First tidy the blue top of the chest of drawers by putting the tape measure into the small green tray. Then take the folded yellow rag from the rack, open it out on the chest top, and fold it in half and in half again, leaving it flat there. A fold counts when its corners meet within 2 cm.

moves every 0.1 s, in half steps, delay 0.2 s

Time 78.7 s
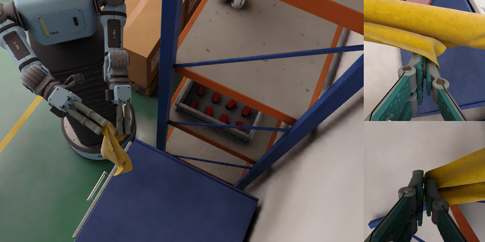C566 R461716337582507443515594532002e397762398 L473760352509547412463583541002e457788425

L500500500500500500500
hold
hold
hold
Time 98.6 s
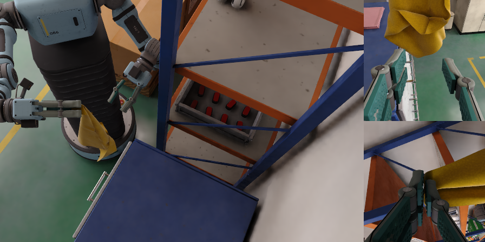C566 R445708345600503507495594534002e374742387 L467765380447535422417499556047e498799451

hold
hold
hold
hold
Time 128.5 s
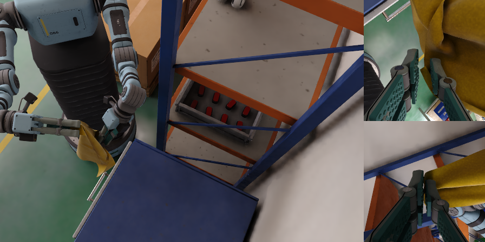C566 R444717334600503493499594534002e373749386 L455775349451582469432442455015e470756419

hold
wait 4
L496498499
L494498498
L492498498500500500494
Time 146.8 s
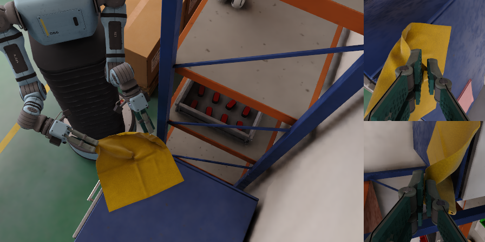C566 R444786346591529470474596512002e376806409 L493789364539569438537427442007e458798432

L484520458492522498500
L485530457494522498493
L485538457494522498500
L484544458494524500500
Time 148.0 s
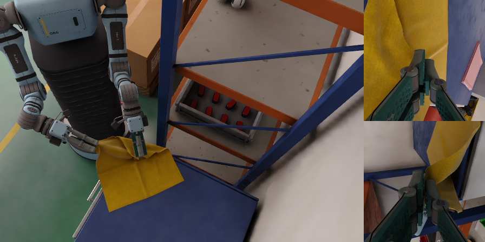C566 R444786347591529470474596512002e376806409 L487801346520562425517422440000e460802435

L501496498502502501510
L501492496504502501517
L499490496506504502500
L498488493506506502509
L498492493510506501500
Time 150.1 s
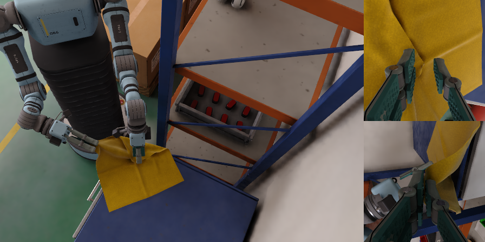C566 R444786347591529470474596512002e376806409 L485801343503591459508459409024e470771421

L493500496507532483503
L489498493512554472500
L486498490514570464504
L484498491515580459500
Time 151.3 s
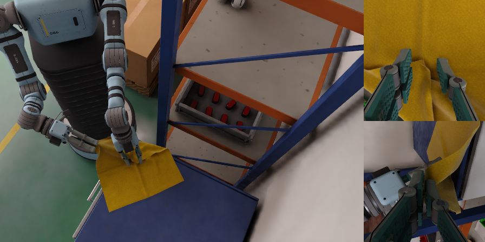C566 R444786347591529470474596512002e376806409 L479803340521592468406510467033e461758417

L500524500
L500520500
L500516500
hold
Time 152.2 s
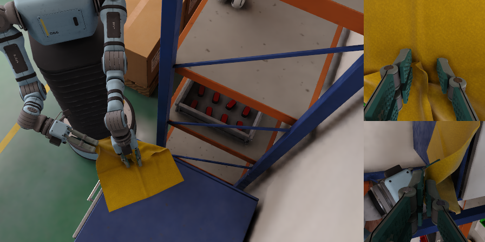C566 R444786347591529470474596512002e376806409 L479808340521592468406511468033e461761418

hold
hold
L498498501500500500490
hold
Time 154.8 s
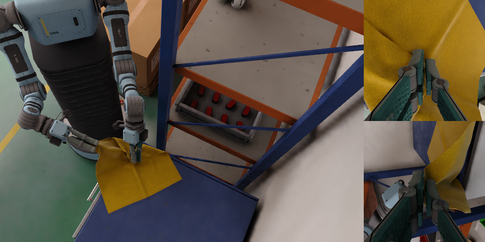C566 R444786347591529470474596512002e376806409 L481805342498581441476442422002e468789427

L499512502485474523500
L500512500491488510500
L500512500495496505500
L500508500
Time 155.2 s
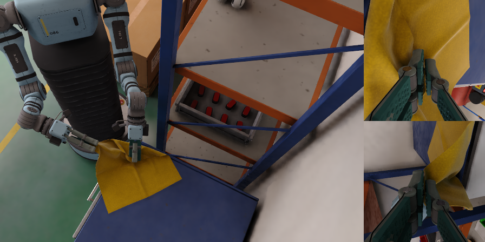C566 R444786347591529470474596512002e376806409 L481807343497573432505432427001e467796431

hold
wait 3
L500502500
L500506500
L500506500
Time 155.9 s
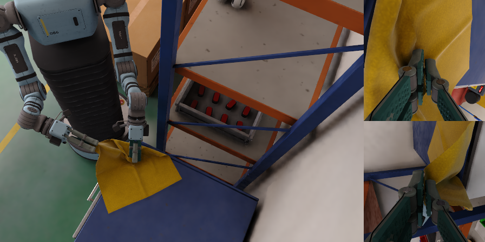C566 R444786347591529470474596512002e376806409 L481809343497572431506431428001e467798433

L502506499498498499500
L506506493496496501500
L509508488494496500500
L512506485492494500500
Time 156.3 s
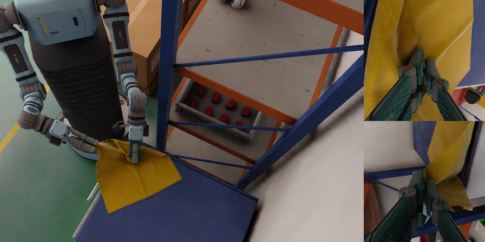C566 R444786347591529470474596512002e376806409 L481809343498572430506430428001e467798433

L513506481489494501500
L515506481487494501500
L512504487492494500500
L508504494496496499500
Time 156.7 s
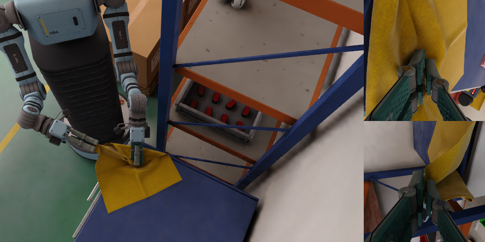C566 R443786347591529470474596512002e376806409 L483810340500567425509426434001e468799434

L503504497
hold
hold
R497506497 L500504500
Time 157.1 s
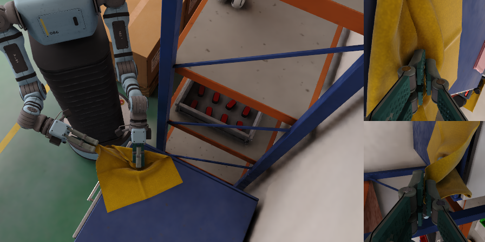C566 R443786347591529470474596512002e376806409 L484810338502564423510424436001e467800434

R493512496 L497504503
R485520494 L494506507500502500500
R482524491498500501500 L494506509
R478528490498498501500 L491506510501502502500
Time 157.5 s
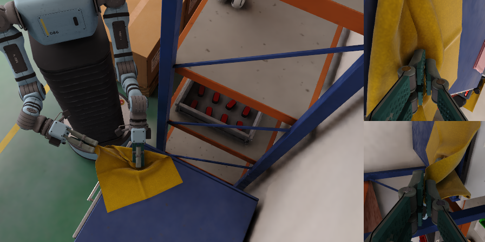C566 R442788346591529470474596512002e374807409 L484810339502564423510423437001e467800435

R477530492498498501500 L491506512501502502500
R477530492498498499500 L491506512502504501500
R480528490 L493506511
R484522491 L494506507
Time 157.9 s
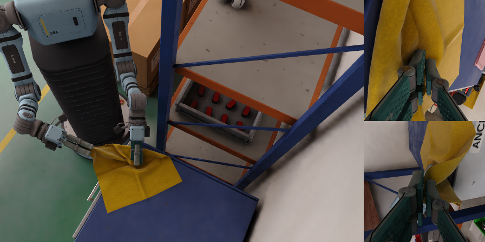C566 R438793345591529470473596510002e370809409 L482810341500563423509423437001e467802436

R489516495498500501500 L497506505
R495508497 L497506503
L499506502502502501500
hold
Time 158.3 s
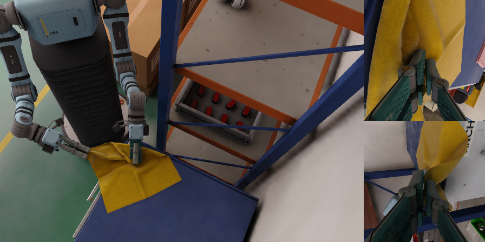C566 R435797343591528470473596509002e365810410 L481810343500564423508423436001e466803437

hold
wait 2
R501502498500498500500
R502502499
hold
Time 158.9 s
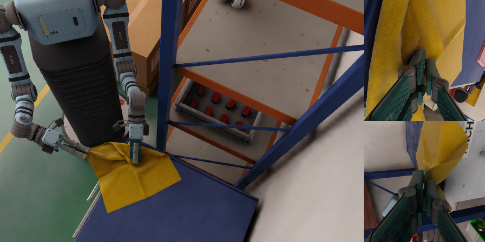C566 R435797343591528470473596509002e366810410 L481810343499564423508423436001e466803437

hold
L500506500
hold
R501496498 L500502500
R502488499 L501496498
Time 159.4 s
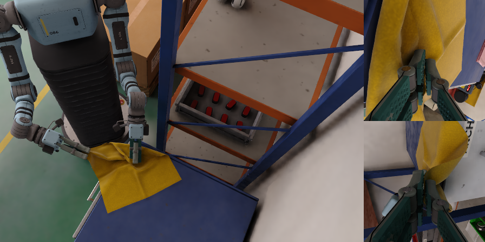C566 R435798343592528471473596509002e366810410 L481810343499564423508423436001e466803437

R504480499 L500490494499498502500
R506472500 L502486486496496501500
R506468500501502498500 L503488474492494500500
R506470500 L503494457490492499500
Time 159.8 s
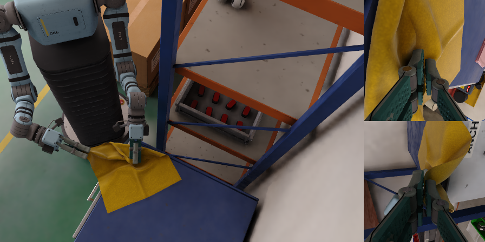C566 R436794343591528471473596509002e367809408 L481808341500564423509423437001e466802436

R504476499 L503502457490492499500
R505482497498502499500 L502512469492492500500
R505486497 L502516486494496500500
R505490497500502500500 L502512494494498498500
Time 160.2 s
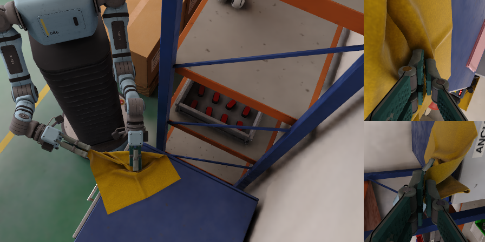C566 R437789342591527470474596509002e368807407 L482809333504559420512420441001e465799433

R505494497 L505510497496498499500
R505498495500502500500 L506508493498496499500
R507502489499504502500 L514508485496494499500
R511508482499506502500 L523508477494494500500
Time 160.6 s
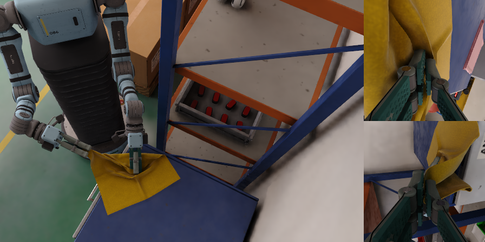C566 R438787342591527469475596509002e370806406 L483810332505557418513418444001e464799433

R515510477501506502500 L531508471494492500500
R516512473501506502500 L536508468494492500500
R514512473501508502500 L536508468492492498500
R513514475499508502500 L535508470492492498500
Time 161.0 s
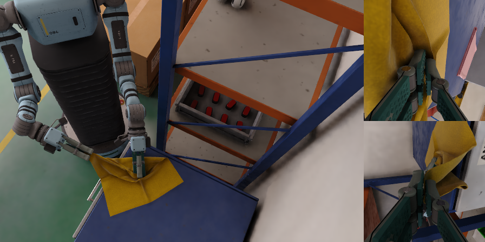C566 R440789338589528466474596511002e372805406 L488810327509553415515415449001e467796431

R513512476500506500500 L533508472492490498500
R513512476500506500500 L530508475494490498500
R510514478499506502500 L527508478494492498500
R510516478499508502500 L527508478494492498500
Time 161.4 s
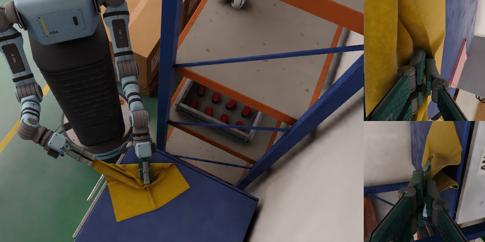C566 R443791333588529462474596512002e374803405 L494810321515547413517412455001e469791428

R510516478500508500500 L527508478494492498500
R512516478500506500500 L527508478494492498500
R509514482500506500500 L521508483494492498500
R506512485 L516508488496494499500
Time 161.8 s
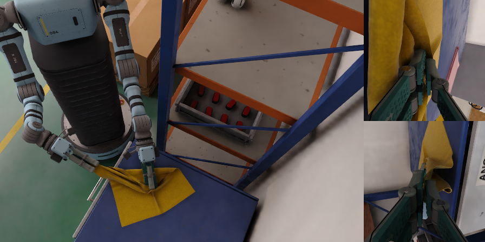C566 R444794330586529458474596513002e376802405 L498810317519543412518410460001e471786426

R505508491 L510508492498496499500
hold
R501502496
hold
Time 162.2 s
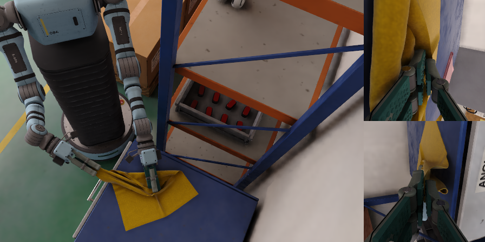C566 R446796327585529457474596514002e377801405 L500810315523539411518408464001e472779424

hold
hold
L504500501
R502502501 L503492503504500499500
R501502502 L502478507505498495500
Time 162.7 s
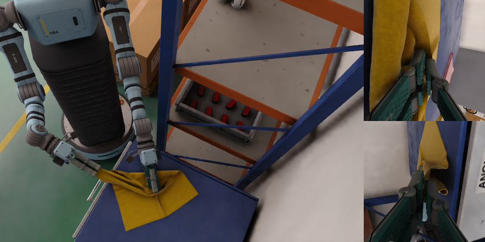C566 R446796327585529456474596514002e377801404 L500810315523539411518408464001e472779424

R503502505500498500500 L500464515506498493500
R500502506 L500456523507492496500
R500502508500498500500 L500454531509486498500
R500504508500496500500 L503452542508480500500
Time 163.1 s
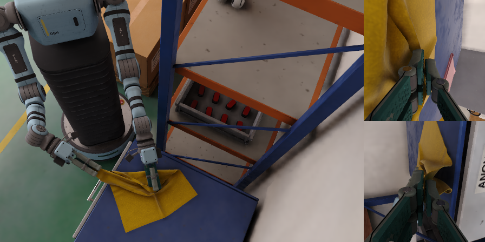C566 R446797327585529457474596514002e377802405 L501806316524542413516410461001e471783425

R502506509 L505454551510478501500
R501510511500496500500 L509460558510478501500
R502512515499494502500 L510466563512476501500
R502516517499492502500 L509478567514474504500
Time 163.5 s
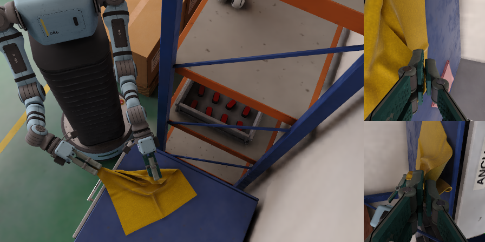C566 R446798329586529459474596513002e377803406 L501796326535548420521412457001e466790427

R501516519500494500500 L507490566515474506500
R499518518500494500500 L506502568514472510500
R501518519500494500500 L506508570516470510500
R501520519500494500500 L504514569518470511500
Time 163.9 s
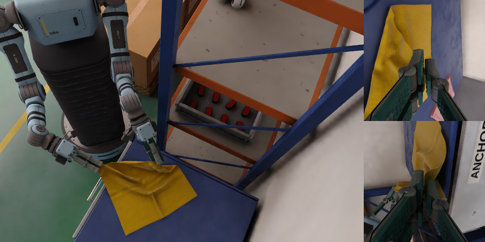C566 R447801333588529462473596512002e376805407 L503792340546556431531417454001e463793429

R502518517500494500500 L505518568517470513500
R502518517502492501500 L503526559515472512500
R500516515502492501500 L500532552513474512500
R501514513500492500500 L498542547512478509500
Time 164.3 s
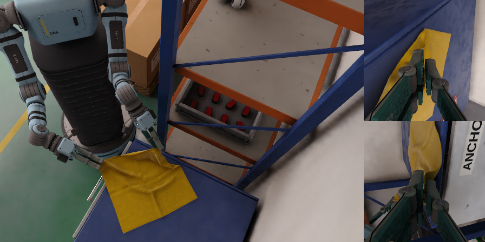C566 R447804336589529466473596511002e375807409 L504794352552565444545424454001e461795430

R499512510500494500500 L499548543510480509510
R500508508500494500500 L499544535508482508506
R500504506 L498532524508484508517
L496516515505490505500
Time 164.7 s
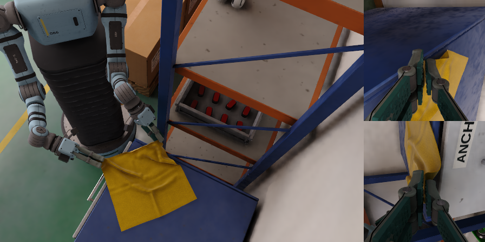C566 R447808339591529471472596510002e374807410 L503803363555573459559431457011e458799432

R500500500 L494506509503496503535
L493502504
L493500504502498501515
L490496506501498502500
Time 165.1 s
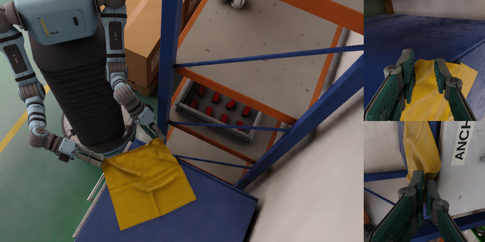C566 R447808339591529472472596510002e374807410 L503807366555576464563435458041e457800433

L488490507501500504510
L485482510503500505500
L482476512503500505504
L482476512503500503500
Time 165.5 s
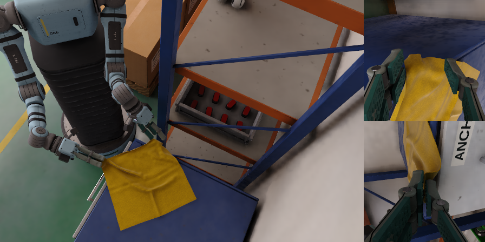C566 R447808339591529472472596510002e374807410 L500805367553577465565436458059e456799432

L487482509503500503500
L493490504
hold
hold
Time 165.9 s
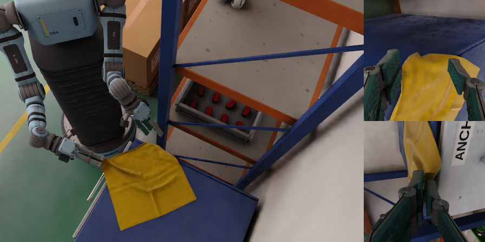C566 R447808339591529472472596510002e374807410 L497801369551579466566439457062e455797431

hold
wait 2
R498498501
hold
R499500502
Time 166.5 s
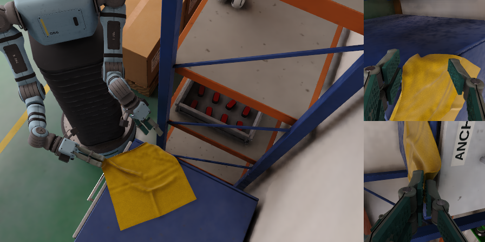C566 R447808339591529472472596510002e374807410 L497801369551579467566439457062e455797430

hold
hold
L500492494499504498495
L497486487497510497482
L497480474495518495500
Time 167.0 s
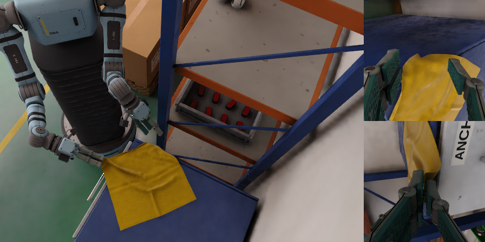C566 R447808339591529472472596510002e374808410 L497801369551579467566439457062e455797430

L496478462494524492485
L494482453492526492500
L491488448490528491485
L490498437488534491500
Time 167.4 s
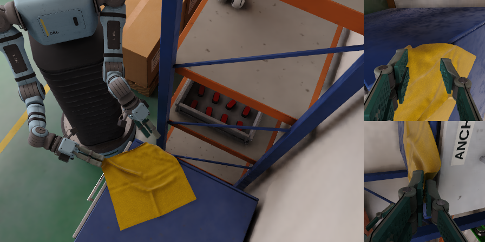C566 R447808339591529472472596510002e374808410 L496797363550576458557435451031e455795429

L489508427484538491487
L486518415482542491500
L486526413482542491487
L487532418482542491500
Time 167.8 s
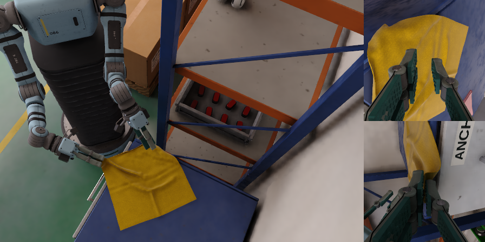C566 R447808339591529472472596510002e374808410 L495797349543569441541427445010e458795429

R500500500498498499500 L490534431481538493500
L491540448483532493500
L495542464486524496500
L496538476488518497500
